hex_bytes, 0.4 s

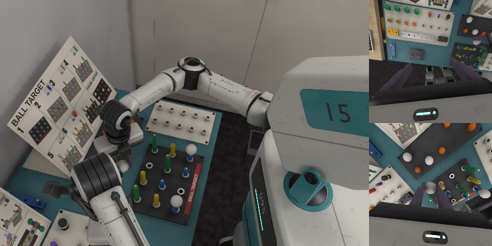R -136 948 540, -1 100 0, 86 1 52, 36. L -105 733 251, 0 100 0, -4 0 100, 128. Camera 1949, 5 80 60, 100 -6 0

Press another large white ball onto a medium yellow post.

4249FB77D800800800FFB800800800800800800000
